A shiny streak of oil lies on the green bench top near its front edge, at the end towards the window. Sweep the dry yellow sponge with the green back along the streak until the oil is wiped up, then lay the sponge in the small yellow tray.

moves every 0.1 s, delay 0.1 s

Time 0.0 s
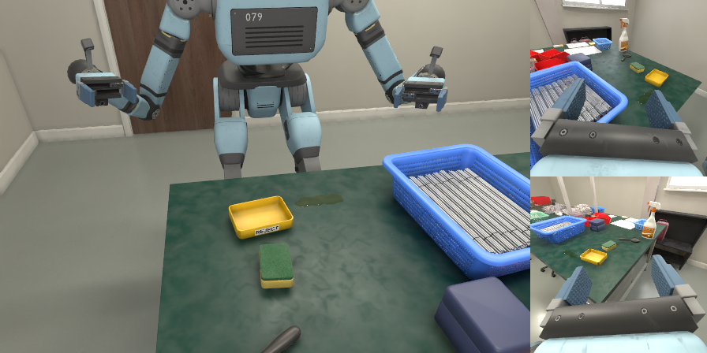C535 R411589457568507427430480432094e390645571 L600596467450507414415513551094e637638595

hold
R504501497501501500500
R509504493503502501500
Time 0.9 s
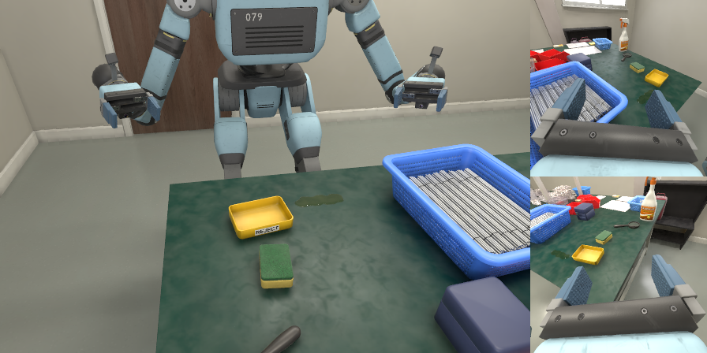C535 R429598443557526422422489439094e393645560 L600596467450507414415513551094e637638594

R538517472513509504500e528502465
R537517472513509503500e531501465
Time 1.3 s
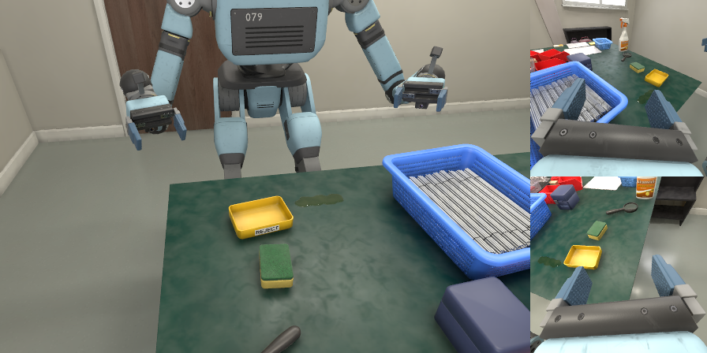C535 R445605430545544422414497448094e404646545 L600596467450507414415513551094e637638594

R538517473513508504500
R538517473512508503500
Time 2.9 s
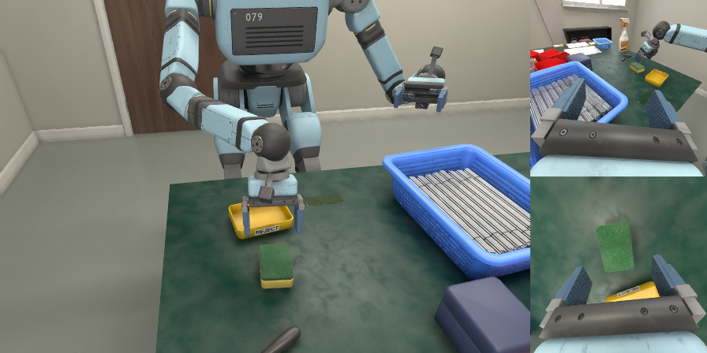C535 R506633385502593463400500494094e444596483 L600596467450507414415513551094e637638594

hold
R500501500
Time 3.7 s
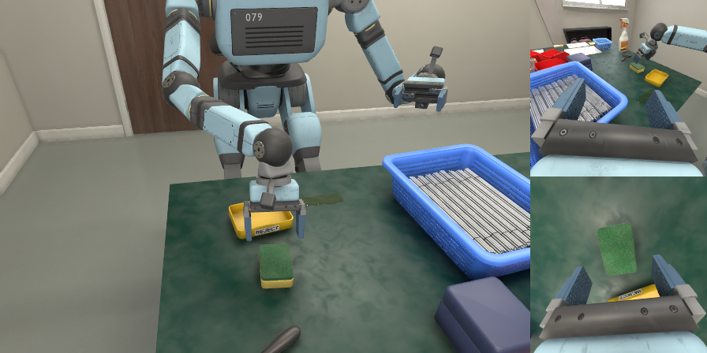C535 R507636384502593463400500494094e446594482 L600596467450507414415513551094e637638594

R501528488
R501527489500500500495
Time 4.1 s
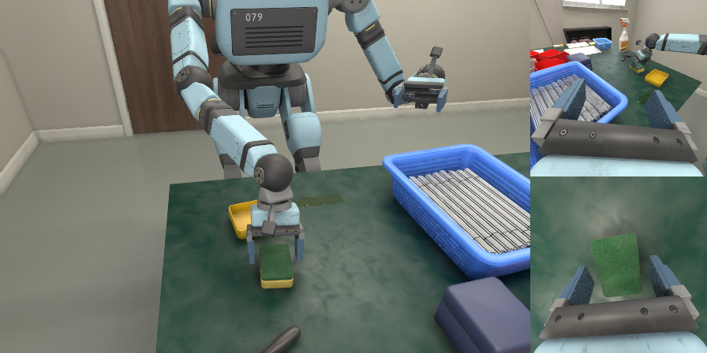C535 R507647379502593464400500494086e455590482 L600596466450507414415513551094e637638594

R501508497
hold
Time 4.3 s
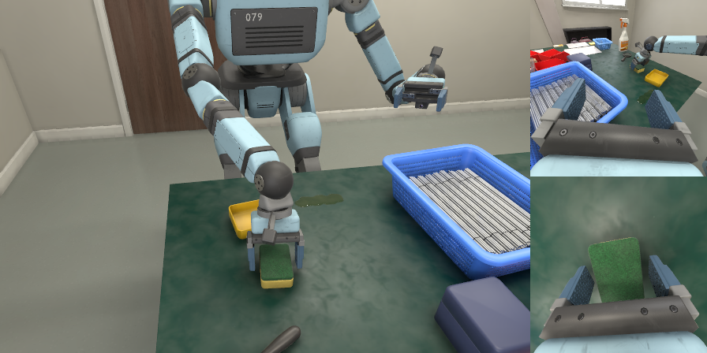C535 R507650378502593464400500494086e460589482 L600596467450507414415513551094e637638594

hold
R499500500499501500461
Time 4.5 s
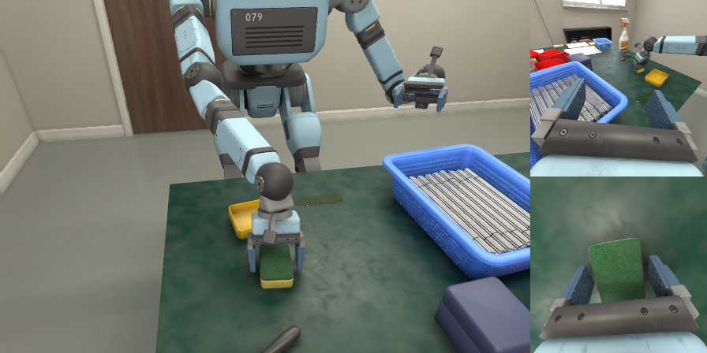C535 R507650378502593464400500494086e461588482 L600596467450507414415513551094e637638594

hold
R500500500500500500500
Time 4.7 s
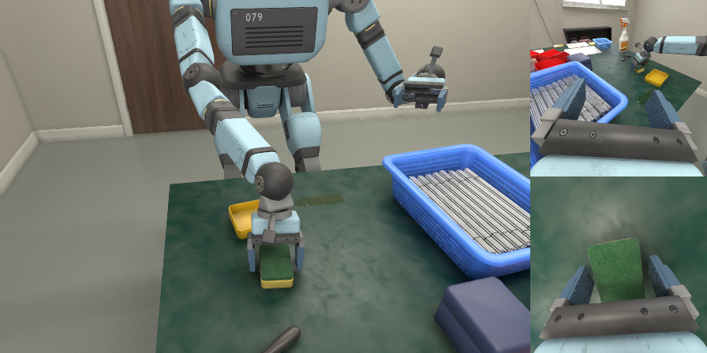C535 R507650378502593463400500495083e461589482 L600596467450507414415513551094e637638594

R501500500
hold
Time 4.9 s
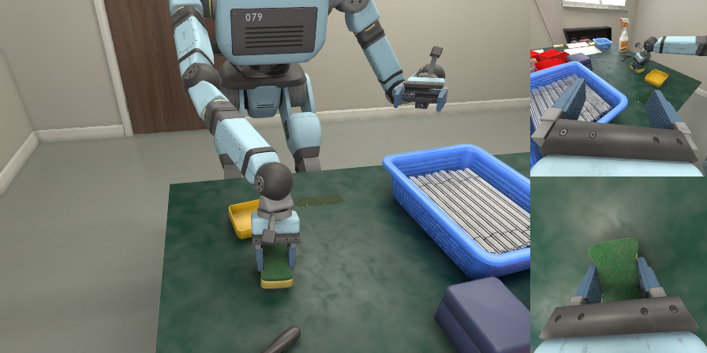C535 R507650378502593463400500495050e461589482 L600596467450507414415513551094e637638594

hold
hold
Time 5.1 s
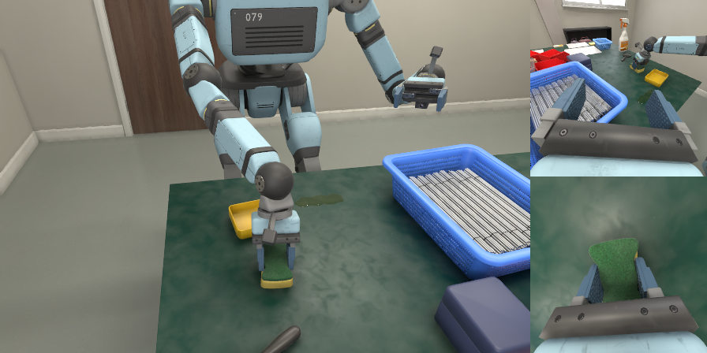C535 R507650378502593463400500495049e461589482 L600596467450507414415513551094e637638594

R500501500
hold
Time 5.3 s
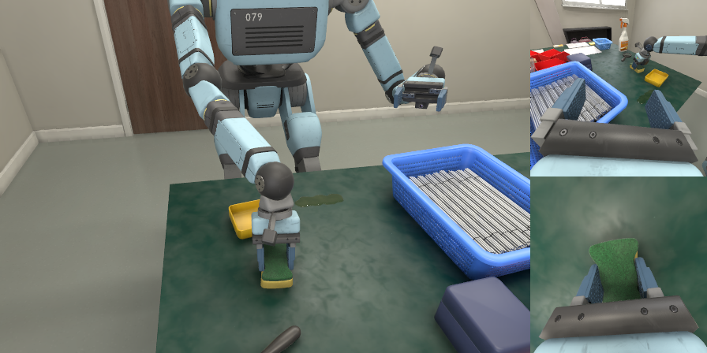C535 R507650378502593463400500495049e461589482 L600596467450507414415513551094e637638594

hold
R500493500
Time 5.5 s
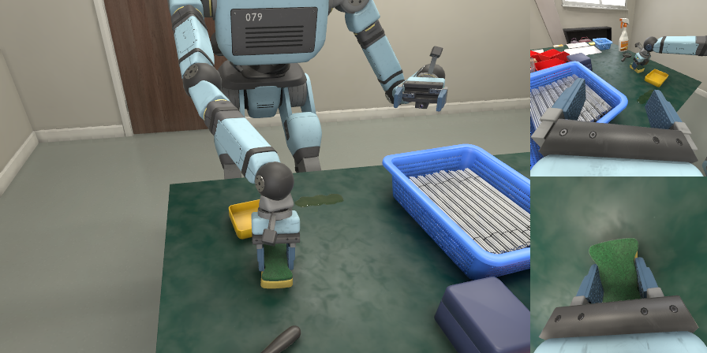C535 R507650378502593463400500495049e461589482 L600596467450507414415513551094e637638594

R501483501
R504470506500497500500
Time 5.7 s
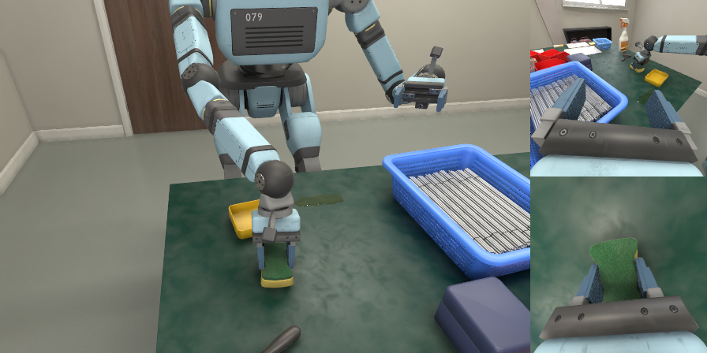C535 R507648378502593463400500495049e460589482 L600596467450507414415513551094e637638594

R510463514500494500500
R519474527500489500500
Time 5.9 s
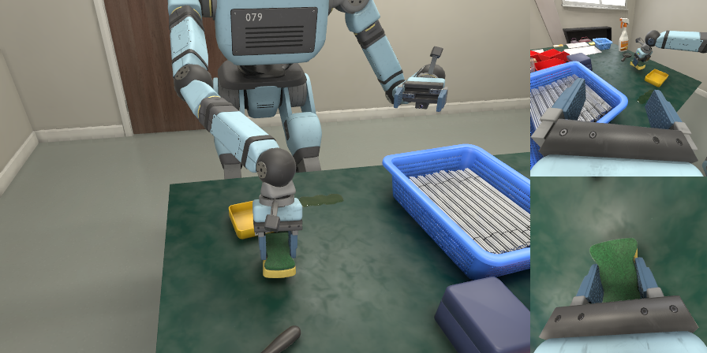C535 R509641380503593463400500492049e455589481 L600596467450507414415513551094e637638594

R528490538500484500500
R531502543501482500500e486522508
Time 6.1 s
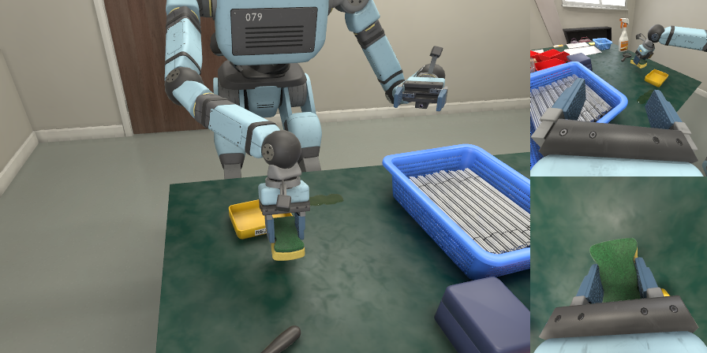C535 R514636387507593463402500482049e449591481 L600596467450507414415513551094e637638595

R532505544501482500500e492521509
R533506544500482500500
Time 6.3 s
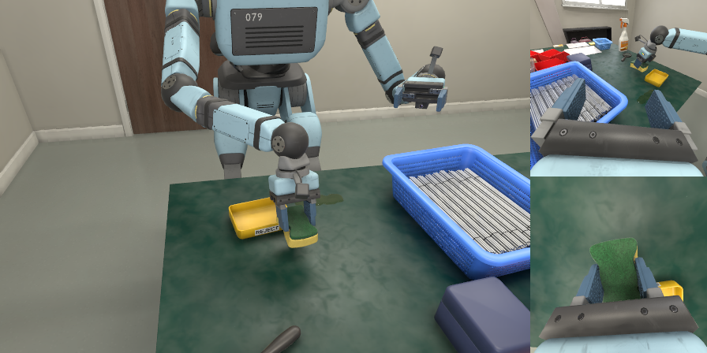C535 R521636396512593465405500469049e445596483 L600596467450507414415513551094e637638594

R533507544500482500500
R532507545501482500500
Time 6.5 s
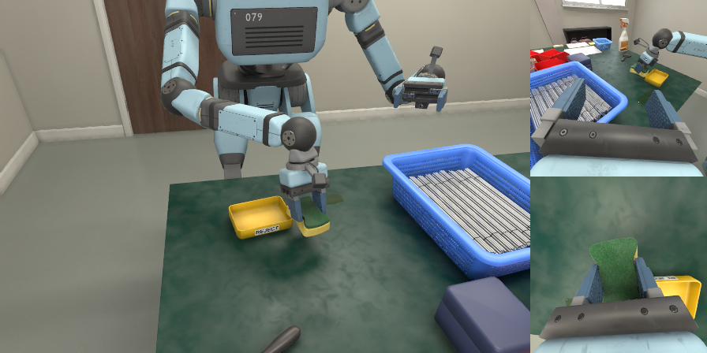C535 R528637405516593466410499456049e444600484 L600596467450507414415513551094e637638594

R532507545501482500500
R533507544501482500500
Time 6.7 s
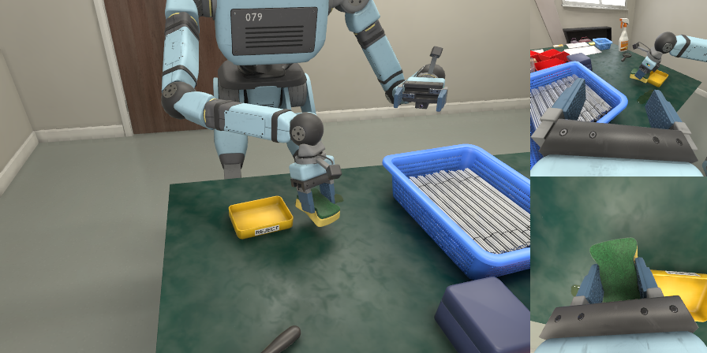C535 R535639415520593469417500445049e444603486 L600596467450507414415513551094e637638594

R533506544501482500500
R531506543500482500500
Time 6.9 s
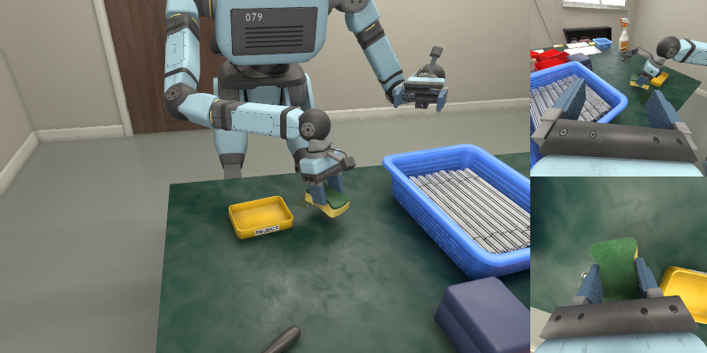C535 R543640425524593472425500434049e445605487 L600596467450507414415513551094e637638595

R528506541500484499500
R522504531501488499500e509508506
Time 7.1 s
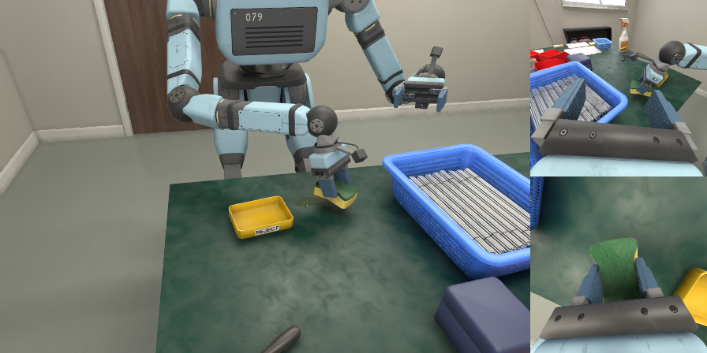C535 R549642434528593475435499424049e446607489 L600596467450507414415513551094e637638594

R514502520501492500500e508506505
R507501509500496500500
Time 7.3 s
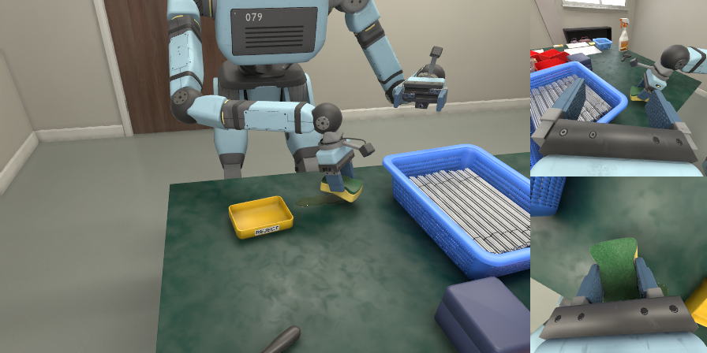C535 R554642440530593478441500419049e448609490 L600596467450507414415513551094e637638594

hold
R500500500
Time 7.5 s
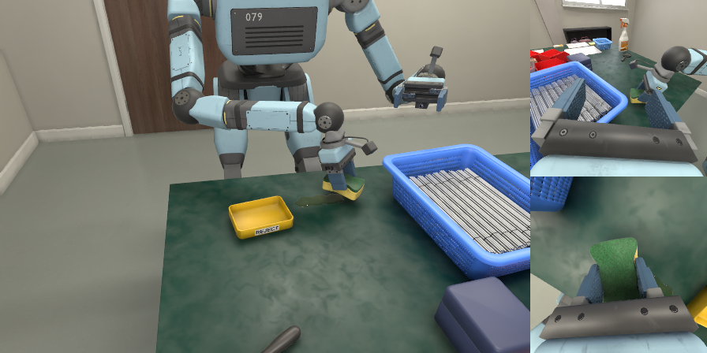C535 R555642442530593479443500418049e449609491 L600596467450507414415513551094e637638595

hold
R500501500
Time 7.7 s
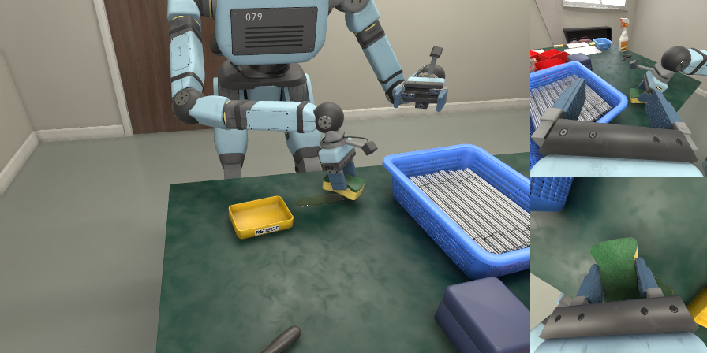C535 R555643442531593479443500418049e449609491 L600596467450507414415513551094e637638595

R500508500
R500516500
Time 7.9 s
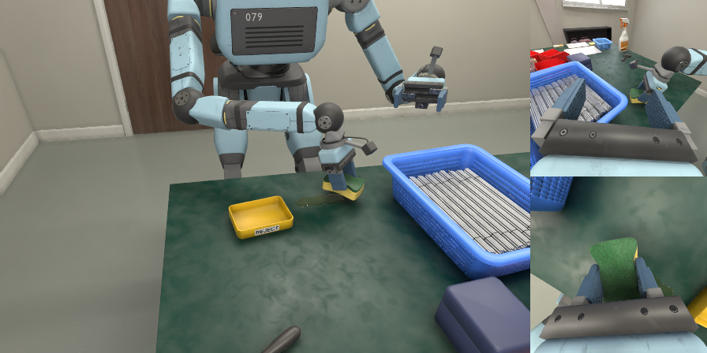C535 R555643442531593479443500418049e449609491 L600596467450507414415513551094e637638595

R500520500
R500519500
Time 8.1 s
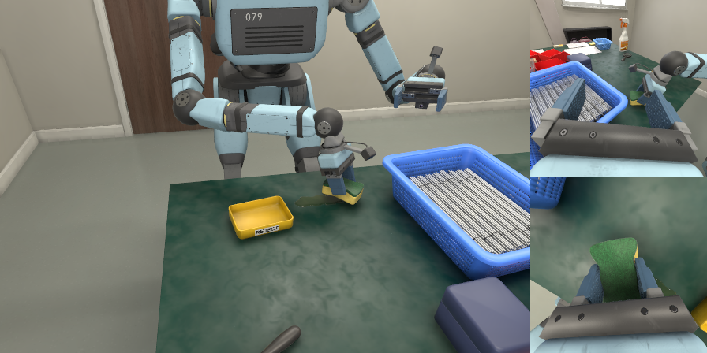C535 R555647442531593479443500418049e449611491 L600596467450507414415513551094e637638595

R497512500
R494504498
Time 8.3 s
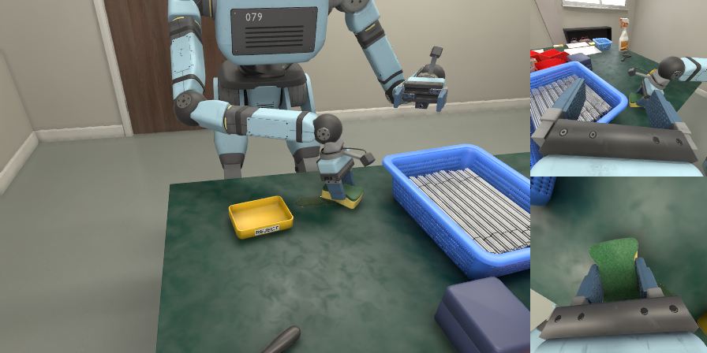C535 R555650442531593479443500418049e450612492 L600596467450507414415513551094e637638595

R491503497
R488503496
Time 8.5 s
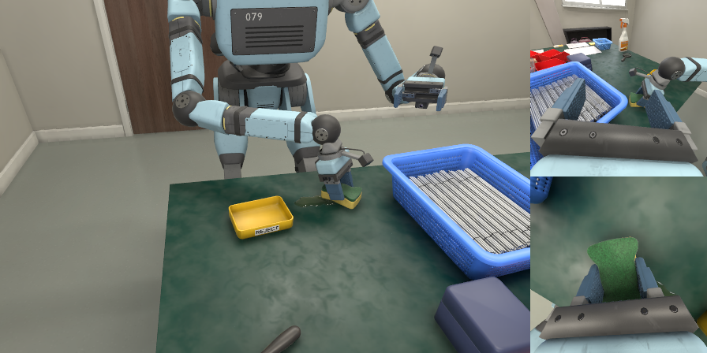C535 R554651441531593479443500418049e449612492 L600596467450507414415513551094e637638595

R486503495
R485502495
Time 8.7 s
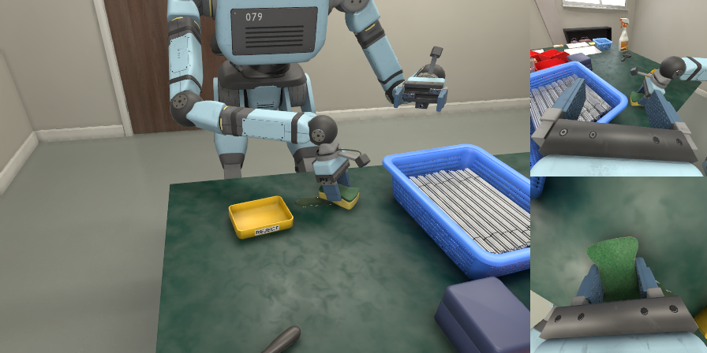C535 R551651441531593479443500418049e447612492 L600596467450507414415513551094e637638595

R484502494
R483502493
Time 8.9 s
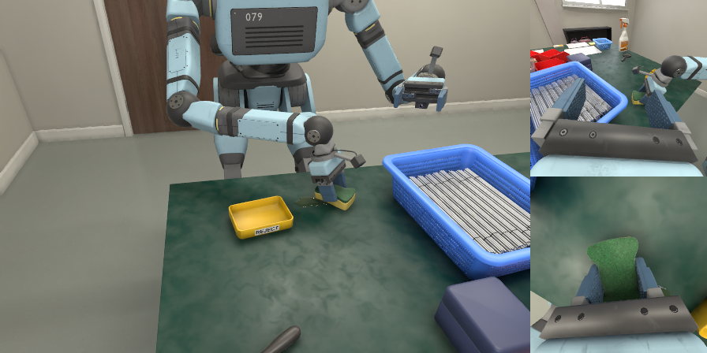C535 R549651440531593479443500418049e444612492 L600596467450507414415513551094e637638595

R482502493500500501500
R482502494
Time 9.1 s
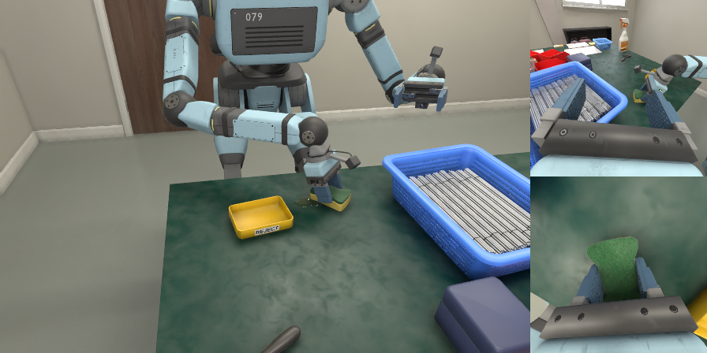C535 R545651439531593479443500418049e441613492 L600596467450507414415513551094e637638595

R481502493
R482502493
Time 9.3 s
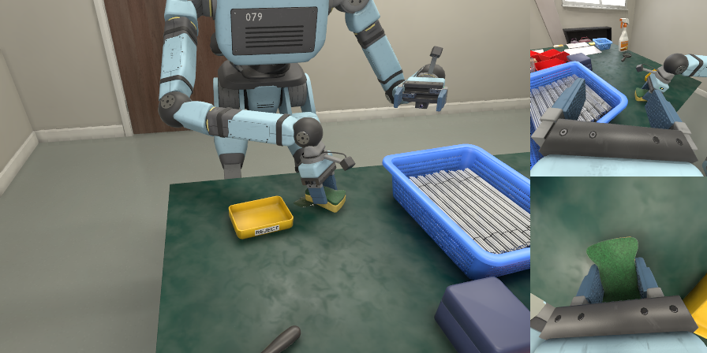C535 R542651438531593479443500418049e438612492 L600596467450507414415513551094e637638595

R482502493
R483502494
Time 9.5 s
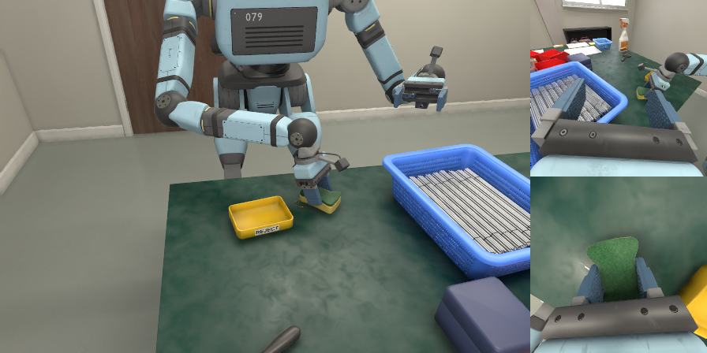C535 R538651436531593479443500418049e436612492 L600596467450507414415513551094e637638595

R483502494
R484502494
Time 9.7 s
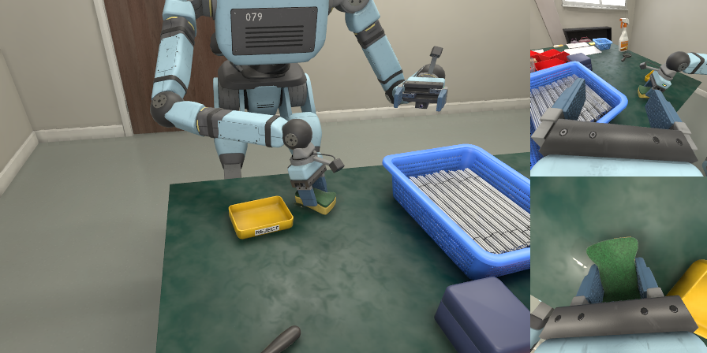C535 R535651435531593479443500418049e433612492 L600596467450507414415513551094e637638595

R486502495
R487502496
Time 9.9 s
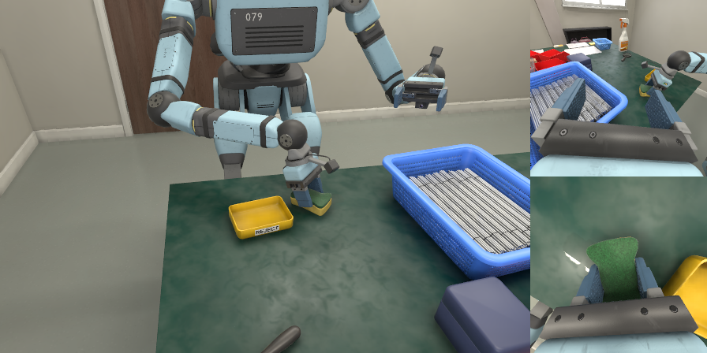C535 R532651434531593479443500418049e430612492 L600596467450507414415513551094e637638595

R489502496
R492502497
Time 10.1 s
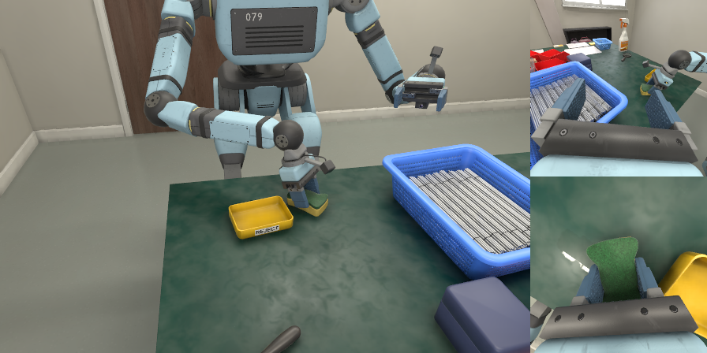C535 R530651434531593479443500418049e428612492 L600596467450507414415513551094e637638595

R497502498
R502503500
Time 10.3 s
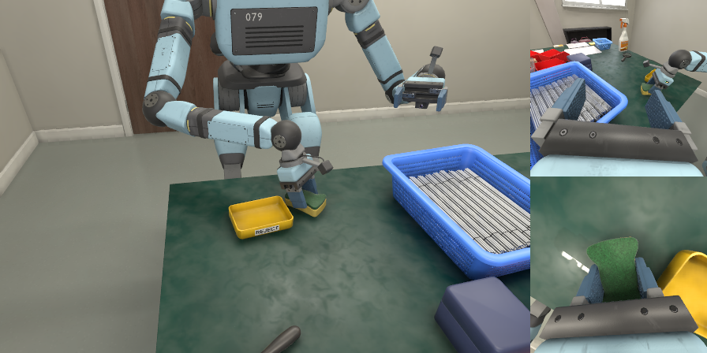C535 R529651433531593479443500418049e427612492 L600596467450507414415513551094e637638595

R505502502
R508502503
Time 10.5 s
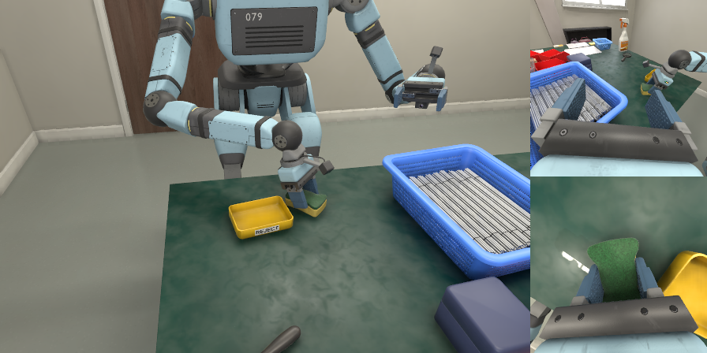C535 R530651434531593479443500418049e428612492 L600596467450507414415513551094e637638595

R512502504
R515502505
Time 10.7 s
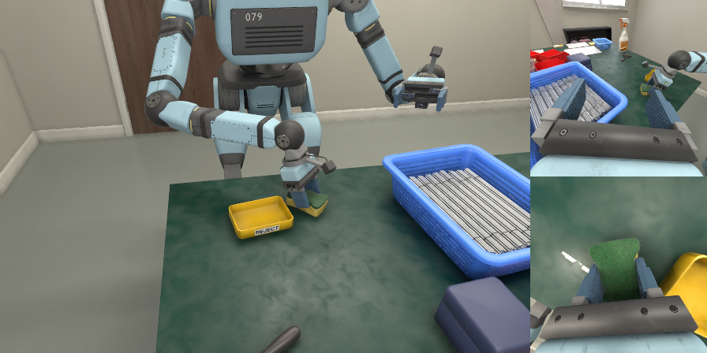C535 R531651434530593479443500418049e429612492 L600596467450507414415513551094e637638594

R516502505
R516502505
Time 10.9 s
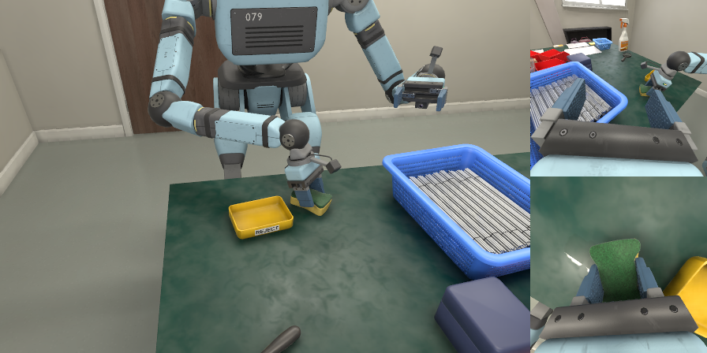C535 R534651435530593479443500418049e431612492 L600596467450507414415513551094e637638595

R517501506
R518501506
